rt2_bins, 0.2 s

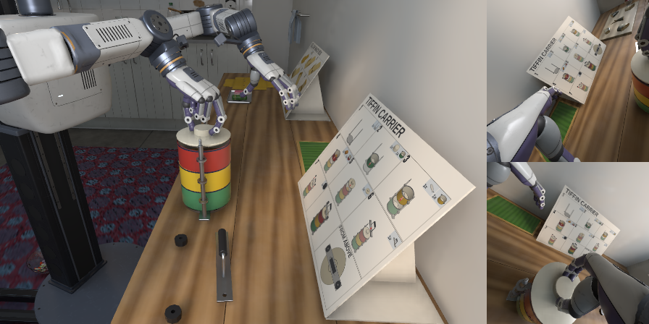R 512 0 202, 0 0 -100, 99 10 0, 37, tips 15 18 125, 24 71 126, 7 69 125, -10 42 56, -22 42 51. L 578 220 201, 0 0 -100, -96 30 0, 96, tips 15 35 108, 21 -128 108, 4 -128 109, -12 -129 106, -31 -124 85. Base. Camera 867 -586 473, -35 81 -47, 91 41 1

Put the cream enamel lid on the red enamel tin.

0 128 128 124 128 128 128 195 128 128 128 128 128 128 128 128 128 128 128 128 128 128 128 128 128 128 128 128 128 0 128 128 128 128 128 128 128 128 128 128 128 128 128 128 128 128 128 128
